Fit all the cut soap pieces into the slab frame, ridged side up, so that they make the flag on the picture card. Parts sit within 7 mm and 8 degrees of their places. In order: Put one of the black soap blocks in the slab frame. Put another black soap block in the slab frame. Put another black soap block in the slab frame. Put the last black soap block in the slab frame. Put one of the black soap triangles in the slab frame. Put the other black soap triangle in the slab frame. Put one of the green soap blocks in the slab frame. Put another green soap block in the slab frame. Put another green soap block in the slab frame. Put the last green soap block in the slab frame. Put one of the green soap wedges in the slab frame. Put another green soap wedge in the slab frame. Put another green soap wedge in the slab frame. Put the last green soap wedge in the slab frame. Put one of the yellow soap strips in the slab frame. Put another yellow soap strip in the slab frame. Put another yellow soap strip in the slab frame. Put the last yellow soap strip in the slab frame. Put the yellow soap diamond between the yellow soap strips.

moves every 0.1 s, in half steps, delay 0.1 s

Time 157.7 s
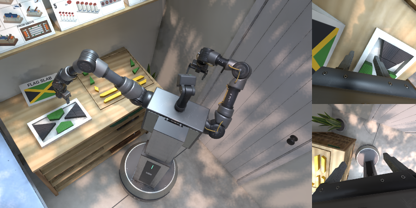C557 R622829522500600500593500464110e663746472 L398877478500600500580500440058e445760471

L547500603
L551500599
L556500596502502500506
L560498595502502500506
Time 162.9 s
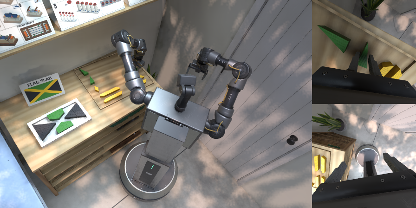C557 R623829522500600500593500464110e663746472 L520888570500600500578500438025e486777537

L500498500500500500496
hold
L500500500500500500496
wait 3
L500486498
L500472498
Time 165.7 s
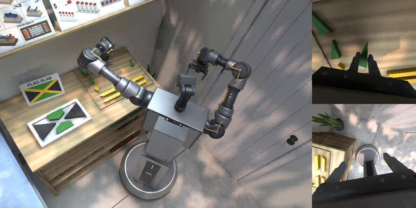C557 R623829522500600500593500464110e663746472 L456874547500600500596500529024e439782492

L421500435500460500500
L424498433500460502500
L426498430500460502500
L428498428498460502500
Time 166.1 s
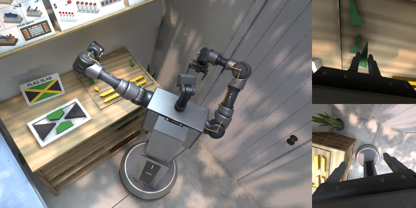C557 R622829522500600500593500464110e663746472 L440874534500600501583499556024e436777478

L431498426498460500500
L435496427500460500500
L437498423500458500500
L438498419500458502500
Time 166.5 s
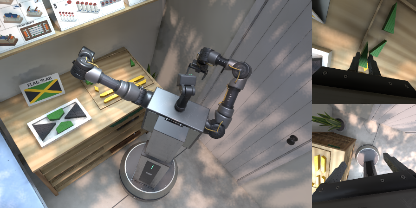C557 R622829522500600500593500464110e663746472 L426874519500600500564500577024e436773465

L442498418500460502500
L442498416500460500500
L447500415500460500500
L449502415500460500500
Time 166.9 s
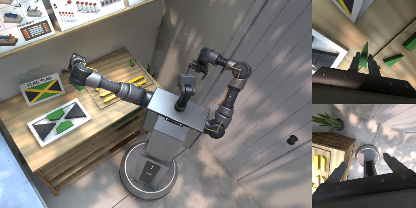C557 R623829522500600500593500464110e663746472 L413874502500600500539500592024e436772453

L452500409498460500500
L456498410498460500500
L460498409500460502500e509508443
L462498409500460502500
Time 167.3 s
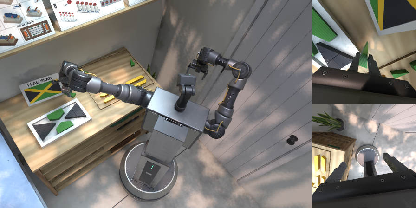C557 R622829522500600500593500464110e663746472 L402874482500600500508500600024e438773439

L464498405500460500500
L468498406500460500500
L473500405500460500500
L475500403498458500500
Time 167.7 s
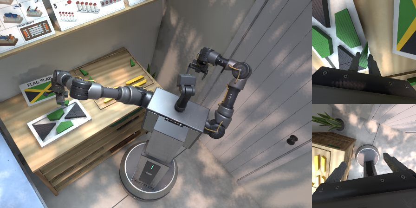C557 R622829522500600500593500464110e663746472 L395874466500600501483499599024e440774431

L479498403498460500500
L483500404500460502500
L487500403500460502500e518486477
L490500399500458500500e517462505
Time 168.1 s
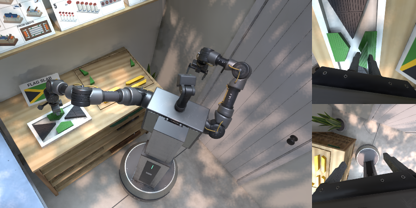C557 R622829522500600500593500464110e663746472 L390874444500600501452499588024e444775420

L494500400498460500500e513458518
L497504404500462500500e509478507
L498510413500466502500e505496495
L500514425500470502500e502506490
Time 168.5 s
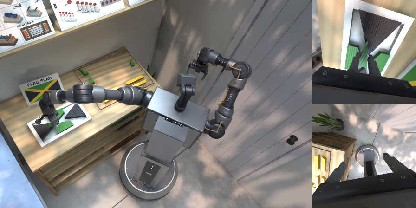C557 R623829522500600500593500464110e663746472 L389875424500600500430500571024e446770422

L501514443500478500500
L502510462500484500500e499508492
L501506480
hold
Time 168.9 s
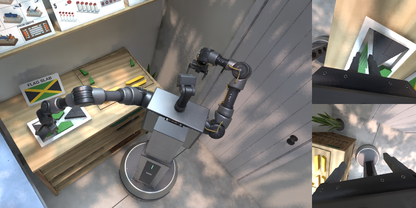C557 R622829522500600500593500464110e663746472 L389878413500600500420500560024e445772420

hold
hold
L500502500
L500506500
L500514500
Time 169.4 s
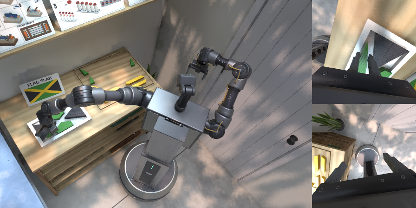C557 R623829522500600500593500464110e663746472 L389878413500600500420500560024e445772420

L500522500
L500526500
L500526498
L500522498
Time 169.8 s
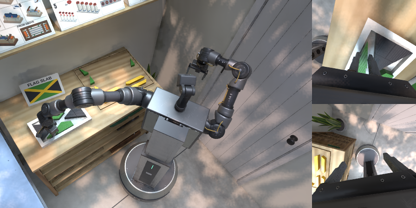C557 R623829522500600500593500464110e663746472 L389882413500600500420500560024e444774420

L502516500
L504508501
L506502499
L506500499
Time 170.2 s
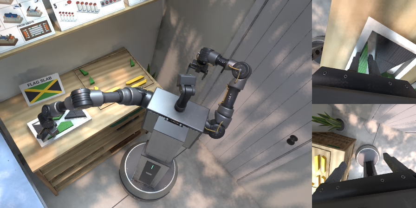C557 R622829522500600500593500464110e663746472 L389886413500600500420500560024e443777419

hold
hold
hold
L502498500500500500515
L502498500500500500510
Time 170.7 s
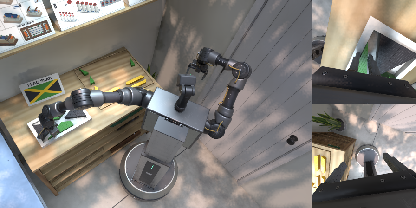C557 R622829522500600500593500464110e663746472 L390886413500600500420500560024e444776419

hold
hold
L500494498
L500484498
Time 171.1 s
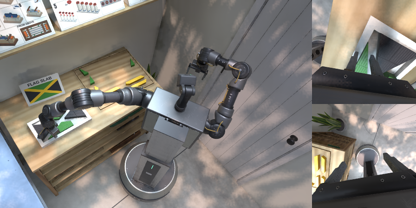C557 R623829522500600500593500464110e663746472 L390885413500600500420500560034e444776419

L500472500
L500462500
L500466500e508476513
hold
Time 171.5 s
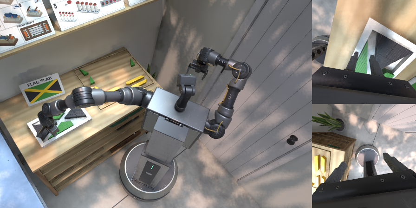C557 R623829522500600500593500464110e663746472 L390879413500600500420500560034e445773419

hold
L500500500
hold
L502498502
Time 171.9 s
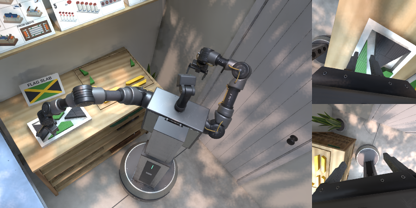C557 R622829522500600500593500464110e663746472 L390878413500600500420500560034e446771421

L502496514500504500500
L499492530500508500500
L498494550500512500500
L500496567500518500504
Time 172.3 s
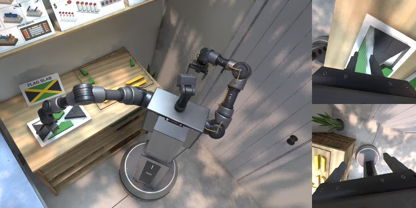C557 R623829522500600500593500464110e663746472 L390877417500600500422500563034e446770422

L505500586500524500500
L506498602500528500500
L511498609500528500500
L515498610500530500500
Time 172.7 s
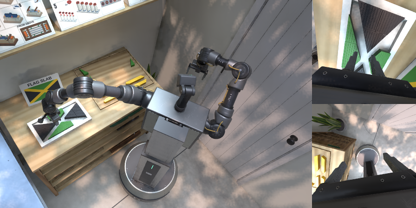C557 R623829522500600500593500464110e663746472 L391877438500600500436500577038e444766434

L522500607500530500500
L526500605500530500500
L532498606500530498500
L534498607502530498505
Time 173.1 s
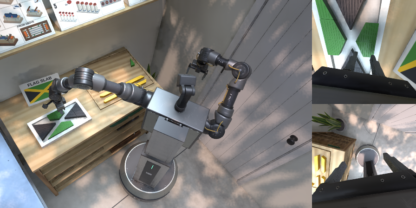C557 R622829522500600500593500464110e663746472 L395877457500600499451500587038e443763443

L538500605502530500500
L540500604500528500503
L543500602500528500500
L545502602500530500500
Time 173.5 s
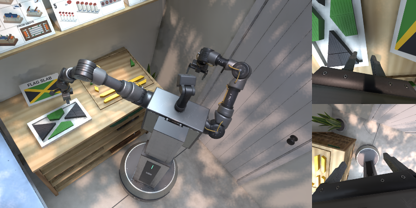C557 R623829522500600500593500464110e663746472 L403877478500600499470501596041e444761454

L547502599502530500500
L551502599502530498500
L553500598502530498500
L556498596500530500504
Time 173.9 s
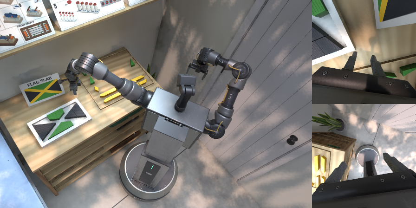C557 R623829522500600500593500464110e663746472 L413877499500600500491500600041e444760465

L558498594500528500500
L560498593500528500500
L563500591500530500500
L563500587500530500500
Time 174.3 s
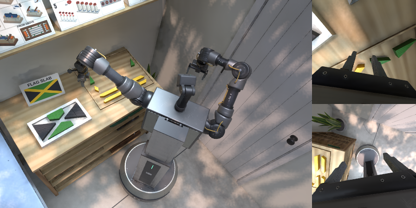C557 R623829522500600500593500464110e663746472 L425877518500600500512501599045e446760477

L565500587502530498500e515506561
L567500588502530498500
L567498586500530500503
L572498584500530500500
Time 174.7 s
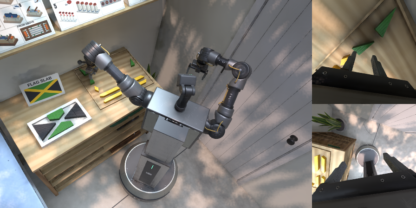C557 R623829522500600500593500464110e663746472 L439877535500600500533500594045e449761490

L574498583500530500500
L576498581502528500497
L577498577502528498500e542504565
L579500575500530498500
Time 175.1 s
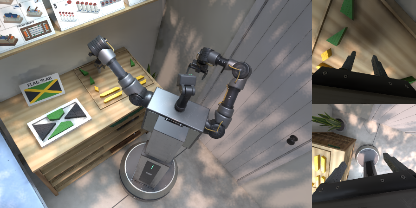C557 R622829522500600500593500464110e663746472 L456877554500600500554500584043e458763506

L581500576500530500500
L584500572502530500500
L586500570502530500500
L587500566500530498500e556512555
